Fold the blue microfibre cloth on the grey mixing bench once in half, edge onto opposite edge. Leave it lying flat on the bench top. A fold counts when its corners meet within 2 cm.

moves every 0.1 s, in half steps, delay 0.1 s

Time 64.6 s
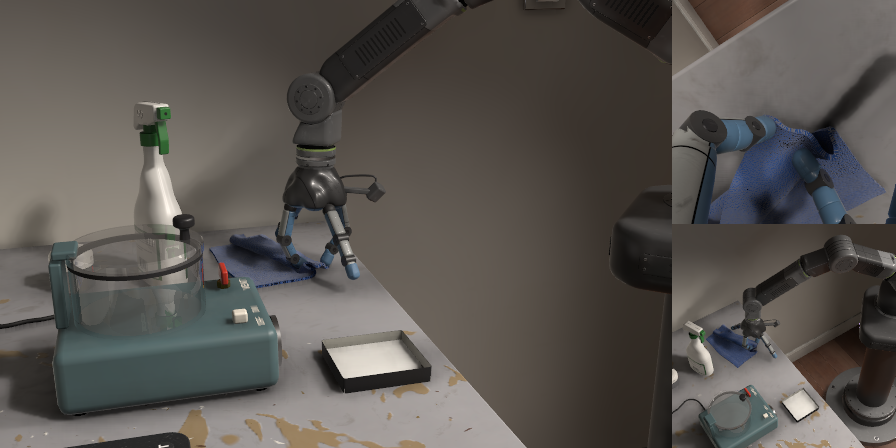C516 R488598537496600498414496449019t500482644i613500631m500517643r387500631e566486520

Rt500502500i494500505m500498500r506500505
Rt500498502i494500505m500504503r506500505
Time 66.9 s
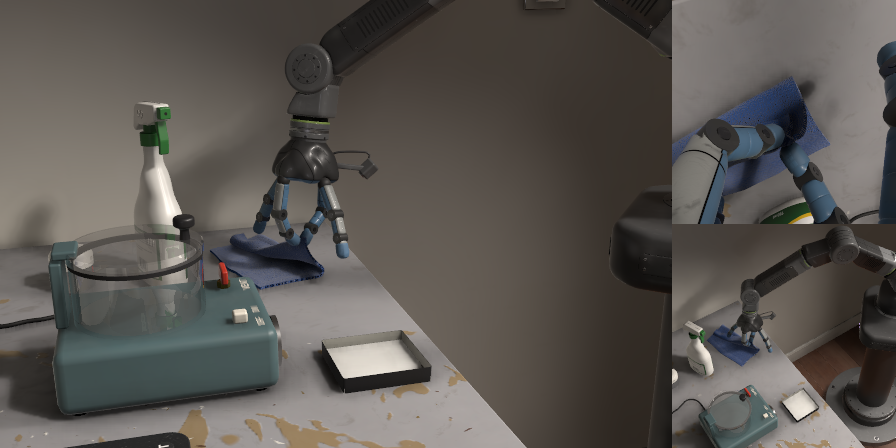C516 R482588532488598486432482429002t500489644i592500645m499507643r408500645e569482525

R477524469492488508500i498500501r502500501
R485528478494492507500m501490494
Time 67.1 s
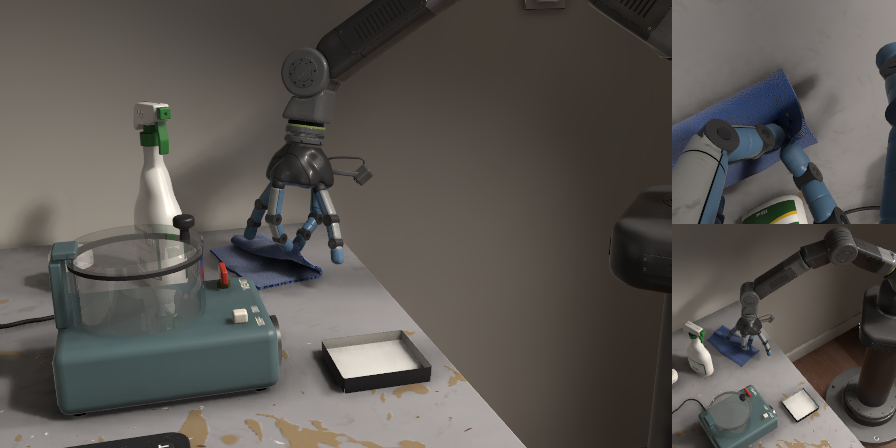C516 R480589528486597483436478426002t500489644i591500645m499507643r409500645e568484526

R494526484497496503500
R497520487
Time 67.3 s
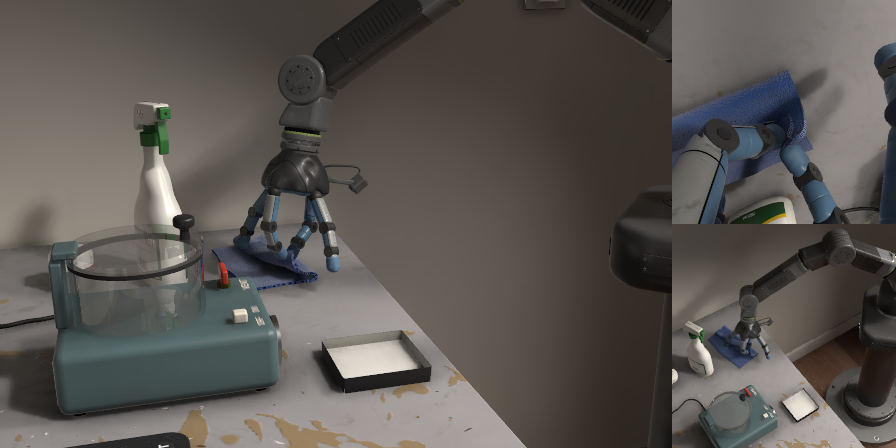C516 R478592526485597480439475425002t500489644i590500645m499507643r410500645e567486527

R500514492
hold
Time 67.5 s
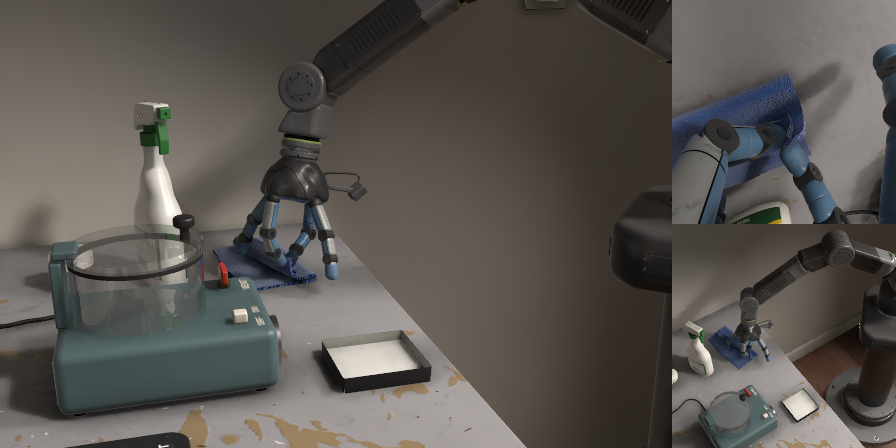C516 R478593525484597480439474425002t500489644i590500645m499507643r410500645e566487527

R501502498
hold
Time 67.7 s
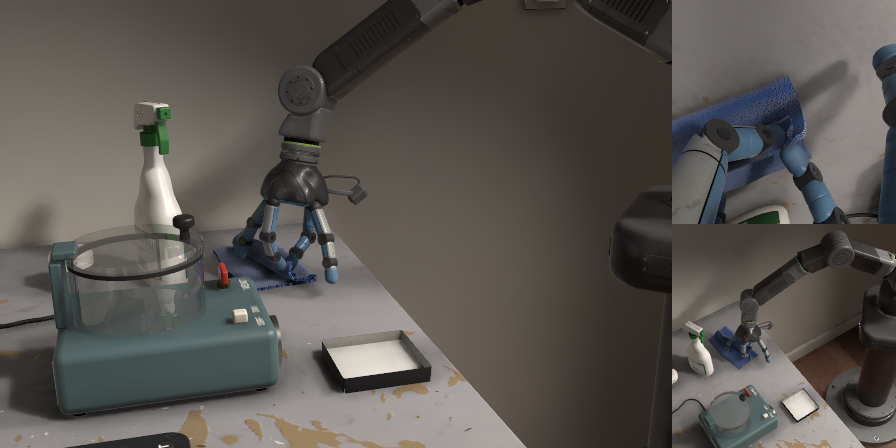C516 R478595524484597480440474425002t500489644i589500645m499507643r411500645e566487527

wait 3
R508484508
R515466514500502500500
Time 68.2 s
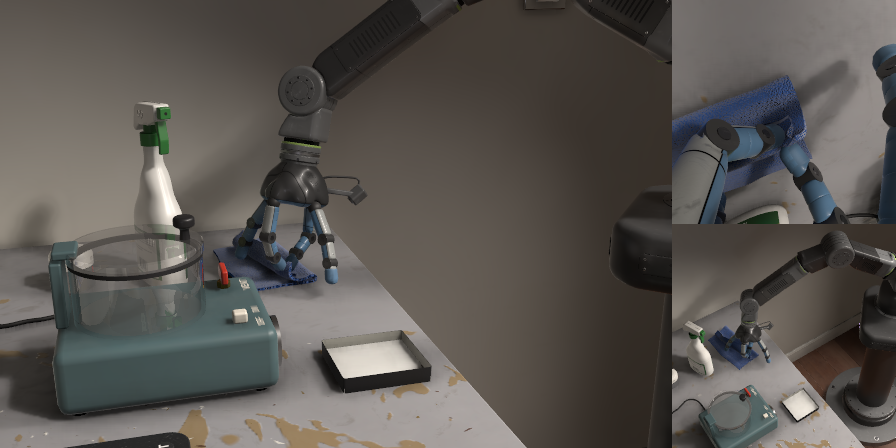C516 R478595524484597480440474425002t500489644i589500645m499507643r411500645e566487527

R516448519
R508448517500504500500
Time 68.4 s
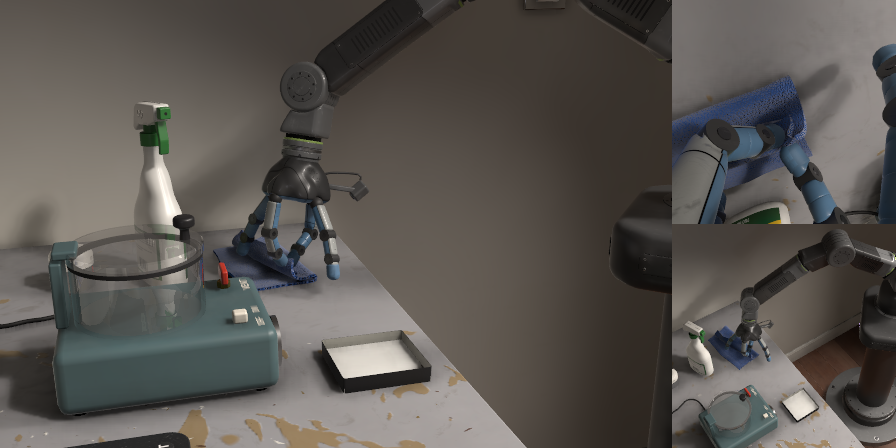C516 R479592525484597480439474425002t500489644i589500645m499507643r411500645e567485527

R494466507
R483494495
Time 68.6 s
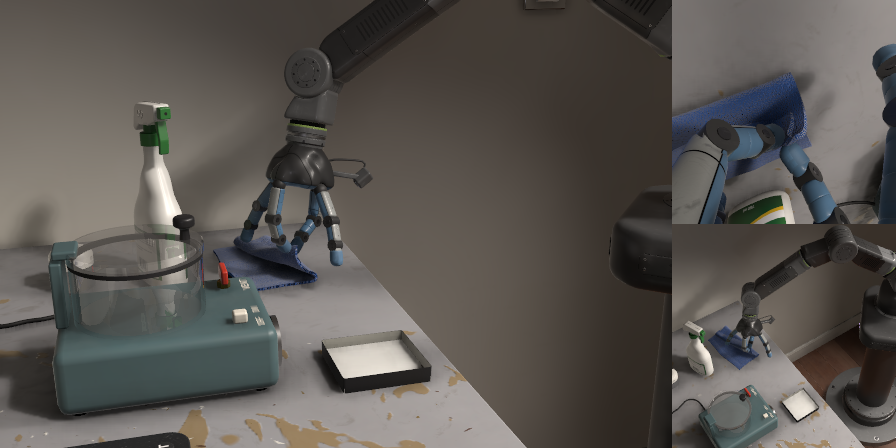C516 R480587526483597480439474425002t500489644i589500645m499507643r411500645e569482527

R477520484500502500500
R478536482500504500500
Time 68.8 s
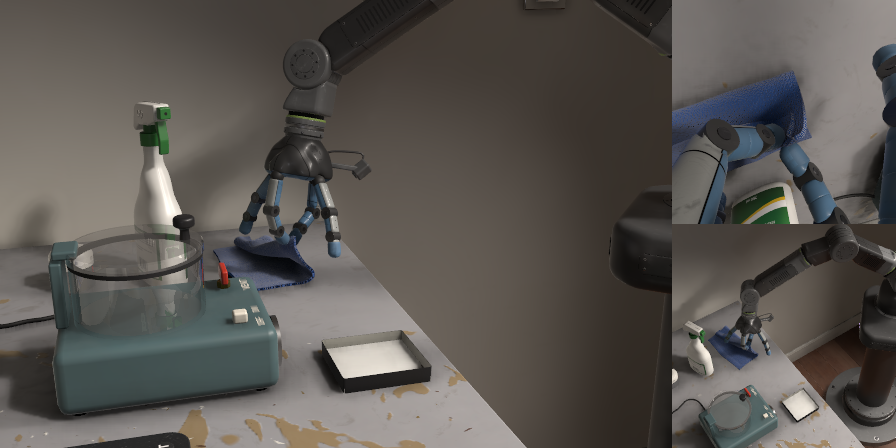C516 R479586526483597480438474426002t500489644i589500645m499507643r411500645e569482527

R484544481500504500500e479530486
R490546485500504500500e481526487
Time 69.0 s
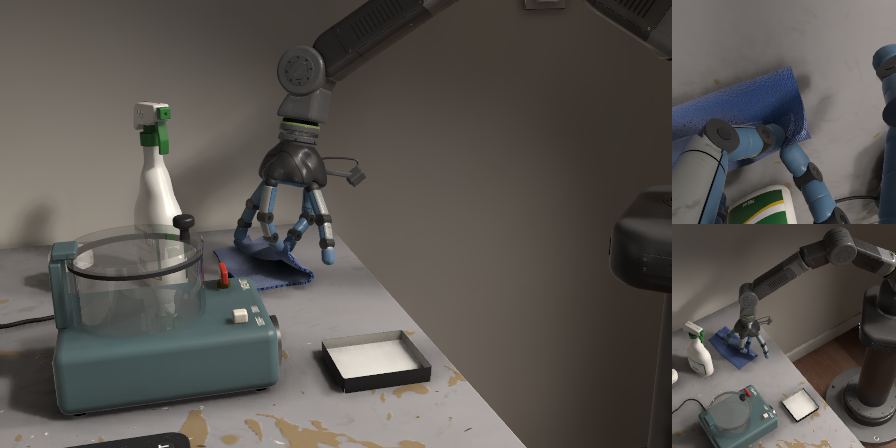C516 R477589525483597480437474426002t500489644i589500645m499507643r411500645e567485526

R494532490
hold
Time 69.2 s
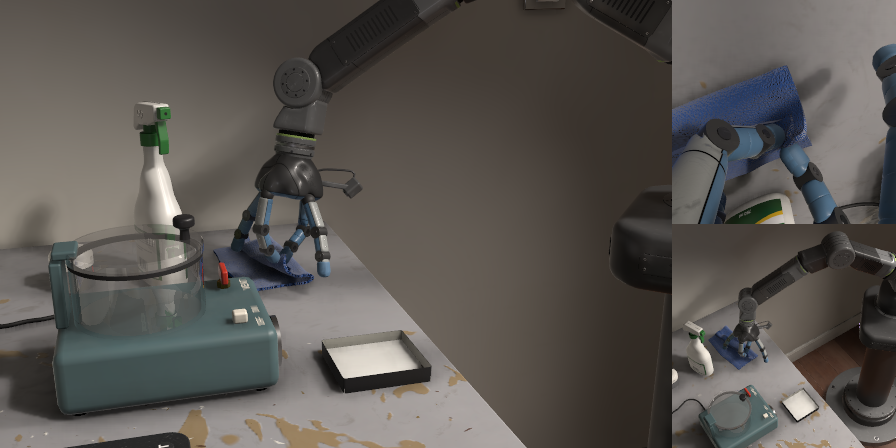C516 R476592524483597480437474427002t500489644i589500645m499507643r411500645e565488525

hold
hold
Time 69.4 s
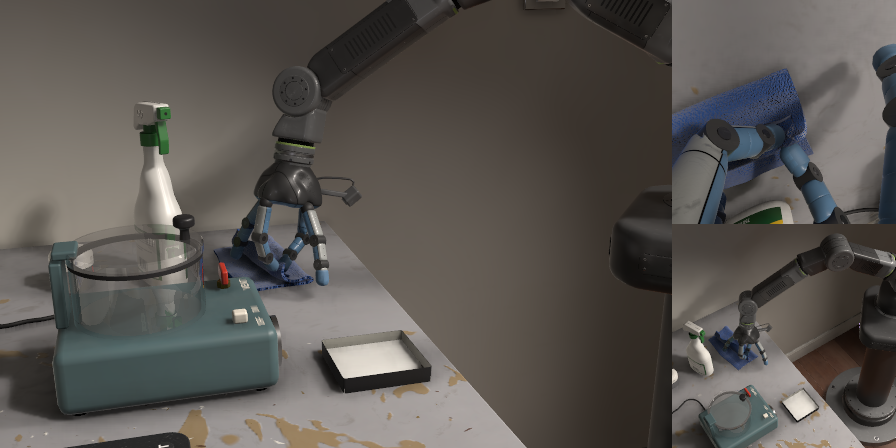C516 R475595523483597481436474428002t500489644i589500645m499507643r411500645e565489525

hold
hold
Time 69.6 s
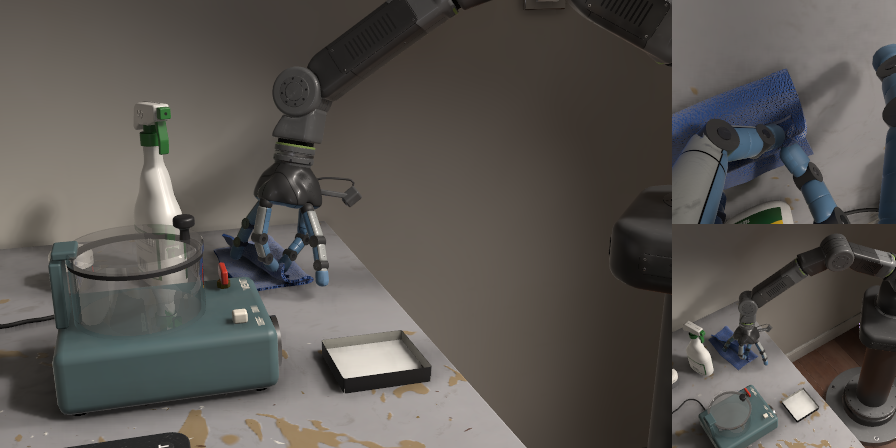C516 R475595523483597481436474428002t500489644i589500645m499507643r411500645e565489525

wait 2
Rt500505497i507500496m501495497r493500497
Rt500497500i517500490m501505501r483500490
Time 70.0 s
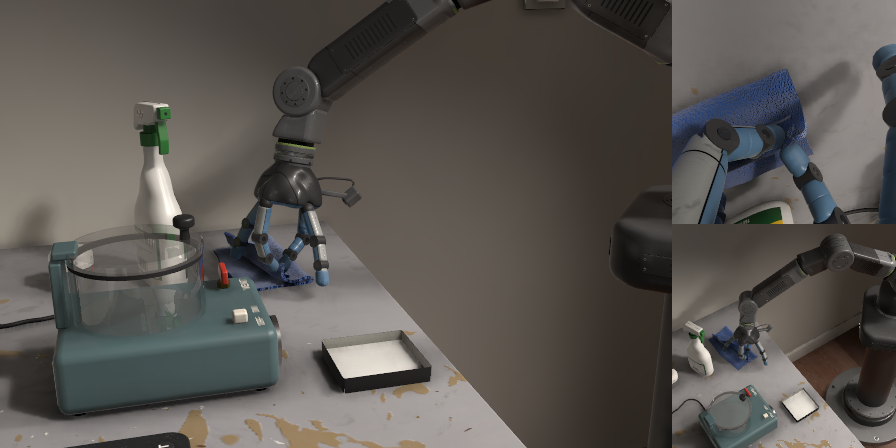C516 R475595523483597481436474428002t500489644i590500645m499507643r410500645e565489525

Rt500492502i517500490m501511504r482500489
Rt500491502i514500491m501512504r486500491
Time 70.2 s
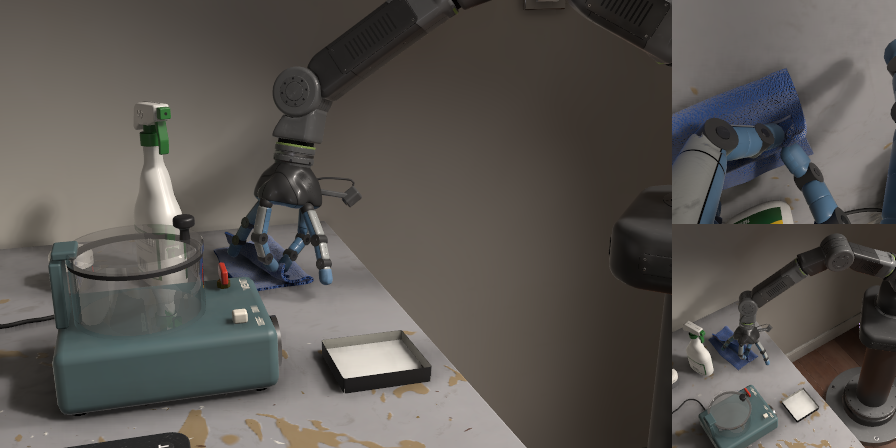C516 R475595523483597481436474428006t500488644i600500640m500509643r400500640e565489525

Ri511500492r488500491
Ri508500493m500505501
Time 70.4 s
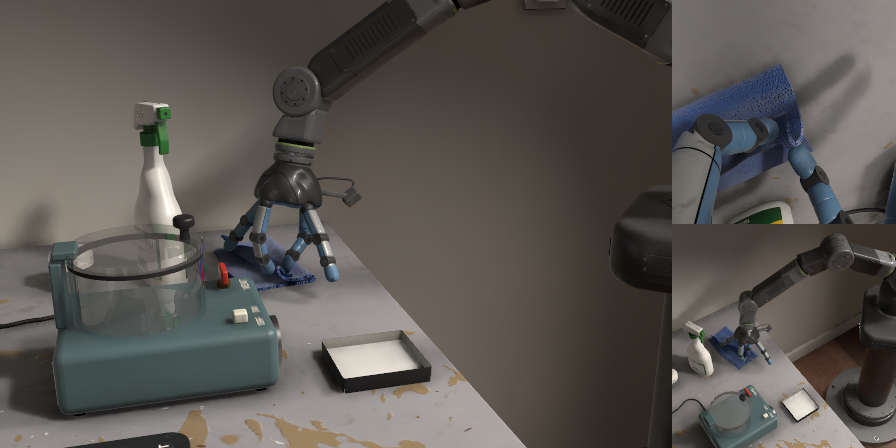C516 R475595523483597481436474428020t500482646i608500635m500517646r391500634e565489525

R493500494t500496500m500505500
R487500488t500495500
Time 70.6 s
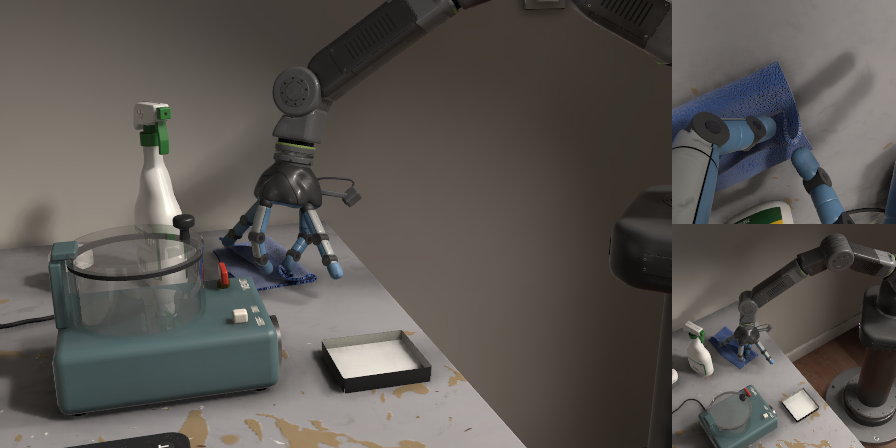C516 R475595523483597481436474428024t500480646i613500631m500520647r387500630e565489525

R480498480i504500496
R478496480t500497501i504500496
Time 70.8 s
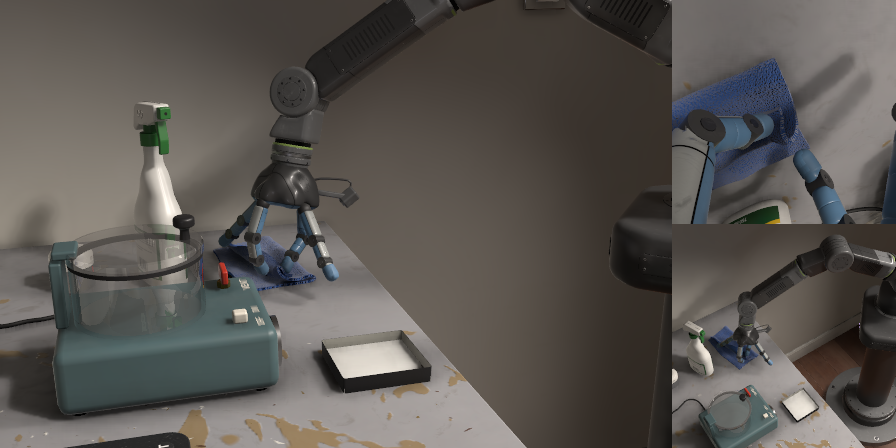C516 R474595522483597481436474428028t500478646i611500632m500522646r386500630e564489524

R478490480
R480482480
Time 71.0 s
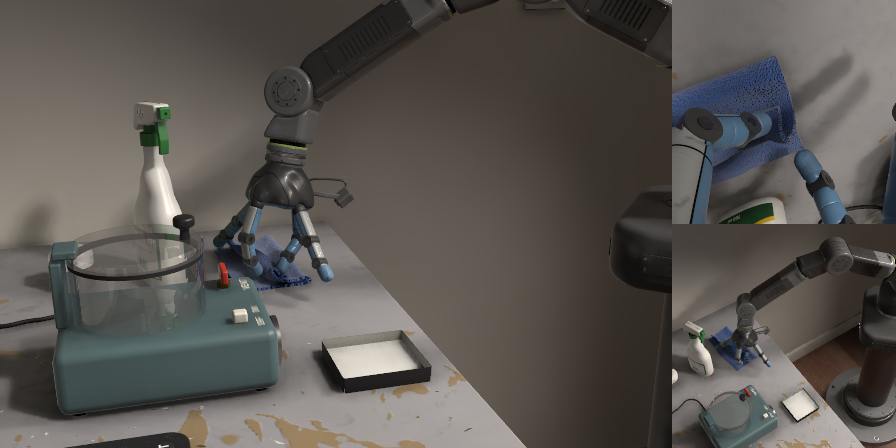C516 R473594520483597481436474428031t500476646i611500632m500523646r386500630e564491523

R487466486t500502500
R498446493
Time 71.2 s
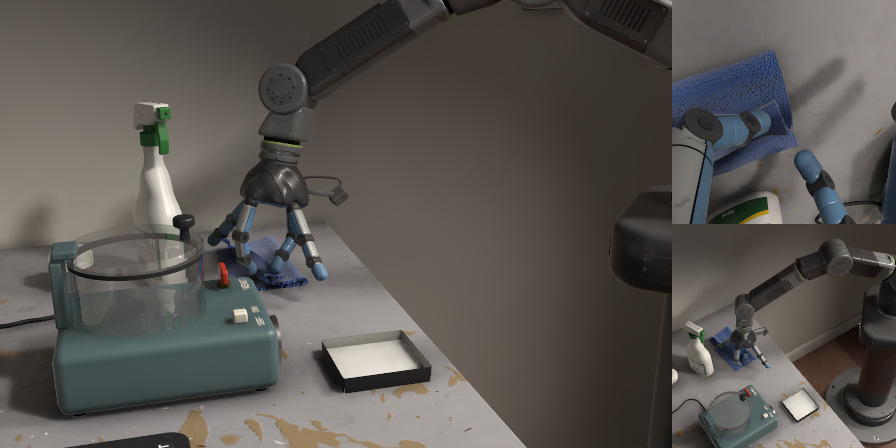C516 R470593518483597481436474428033t500475647i611500633m500523646r386500629e563492523

R512420503499500502500i504500496
R530404506499500504500
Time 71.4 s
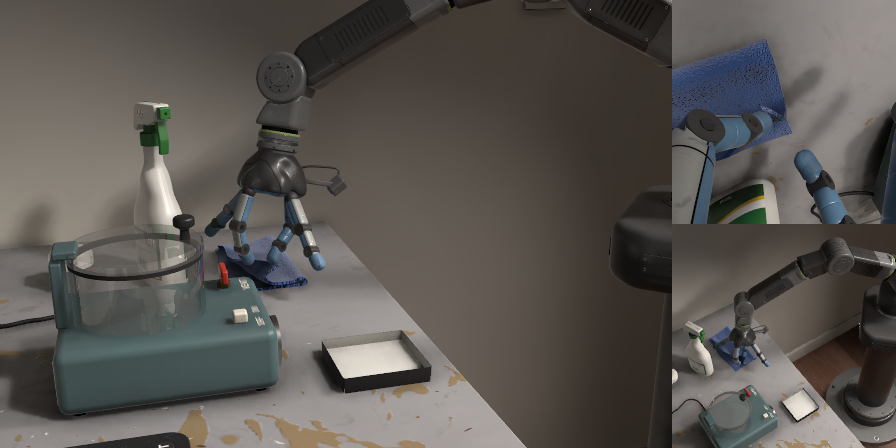C516 R470587518483597481436474428031t500477647i611500633m500523646r386500629e564490522

R548398513
R564402517501500504500t500497500i504500496m500503501
